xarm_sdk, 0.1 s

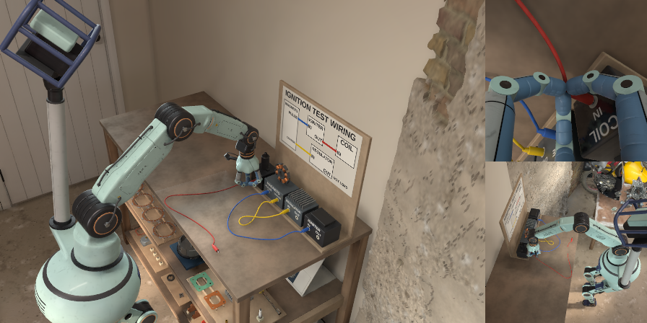R 591 66 37, 8 0 -100, 100 -1 8, 2, tips 0 -9 133, 9 4 133, -9 2 133. Base. Camera -294 -1181 1258, 46 67 -59, 83 -56 1
arm.set_servo_cartesian([591.4, 65.9, 36.8, 175.7, 0.0, 89.6])
arm.set_gripper_position(15)
arm.move_thumb(0.0, -8.7, 133.0)
arm.move_index(8.8, 3.5, 133.1)
arm.move_middle(-9.3, 1.8, 132.6)
base.move(0.0, 0.0, 0.0)

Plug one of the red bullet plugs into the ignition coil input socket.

arm.set_servo_cartesian([596.4, 66.2, 38.0, 175.0, -0.1, 89.6])
arm.set_gripper_position(0)
arm.move_thumb(0.0, -4.0, 130.3)
arm.move_index(2.3, 1.6, 128.6)
arm.move_middle(-3.8, 2.2, 129.3)
base.move(0.1, -0.1, 0.0)
